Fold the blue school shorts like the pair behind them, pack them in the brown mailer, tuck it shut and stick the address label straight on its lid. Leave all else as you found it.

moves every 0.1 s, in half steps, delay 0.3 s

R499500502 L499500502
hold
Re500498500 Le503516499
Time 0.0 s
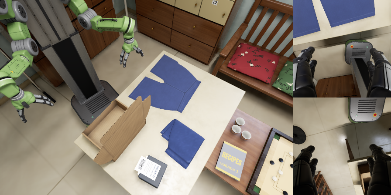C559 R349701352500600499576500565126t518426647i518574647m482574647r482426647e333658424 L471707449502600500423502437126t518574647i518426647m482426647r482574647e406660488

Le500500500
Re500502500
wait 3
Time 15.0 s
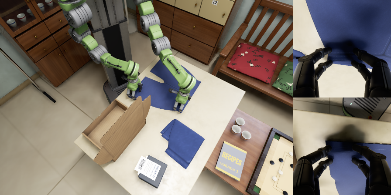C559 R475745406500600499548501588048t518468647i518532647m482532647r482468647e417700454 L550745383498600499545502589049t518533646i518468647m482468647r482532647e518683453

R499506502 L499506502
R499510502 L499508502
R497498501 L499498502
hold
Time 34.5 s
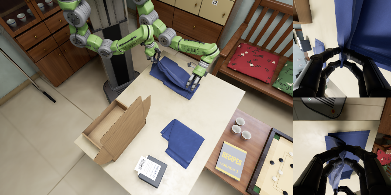C559 R510716456522597513556476579001t518498646i518515646m482510647r482493646e431694460 L567731408457572446545569557000t518506646i518490646m482492647r482509646e530693485

R518516530512502495500 L506506514496502503500
R518518530512502495500 L506508514496502503500
R515520526509502496500 L506508514496502503500
R514520525508500498500 L507508513497502501500
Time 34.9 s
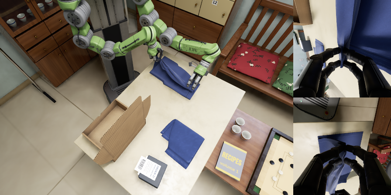C559 R514719463524595520556469577001t517498646i518515646m482510647r482493646e434698460 L569733410455570445544571554000t518506646i518490646m482492647r482509646e532694486

R512522524506500497500 L507508513497502501500
R513526523506500497500 L505508512
R513530523505500498500 L505510512
R513532523505500498500 L505510512500502500500
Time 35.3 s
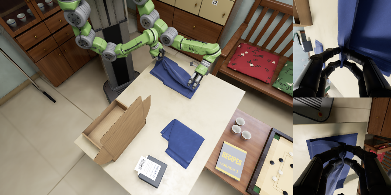C559 R518724469526593526556463574001t517498646i518515646m482510647r482493646e435702461 L571735413453568444544573552000t518506646i518490646m482492647r482509646e533694487

R511534522505500498500 L504510509
R510532519506500497500 L504508509
R509532516505500498500 L504508509
R508534515 L504510509
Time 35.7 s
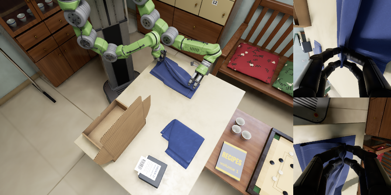C559 R522731474527592530556460573001t517498646i518515646m482510647r482493646e435705461 L572737415452568444544574551000t518506646i518490646m482492647r482509646e535694488

R508534515503500499500 L502512508
R507534513 L501512507
R502528508503500499500 L500508504
R499518506 L500506504
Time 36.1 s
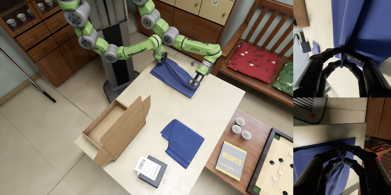C559 R524738477527591532556458572001t517498646i518515646m482511647r482493646e435707462 L574740417452568444544574551000t518506646i518490646m482492647r482509646e535694489

R498508504
hold
hold
hold
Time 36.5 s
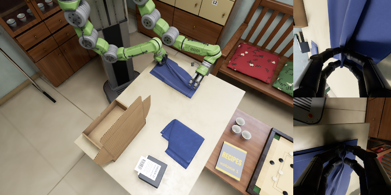C559 R525743479527590533556457571001t517498646i518515646m482511647r482493646e435708462 L574742418452568444544574551000t518506646i518490646m482492647r482509646e536694489

hold
hold
L496496498
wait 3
L499494502497500501500t500476486i500534478m500534477r500466479
L502490501t500491493i500518490m500517489r500483490
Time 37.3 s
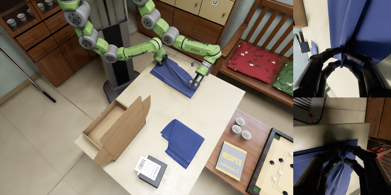C559 R525743479527590533556457571001t517498646i518515646m482511647r482493646e435708462 L574742418452568444545574551000t518506646i518490646m482492647r482509646e536694489

L502486501t500509499i500497498m500495498r500504499
L501484503t500515501i500489501m500487500r500513501
L500486504t500515502i500485502m500486501r500515502
L502490505t500509501i500489501r500511501
L501490507503500499500t500502500i500496500m500496500r500503500
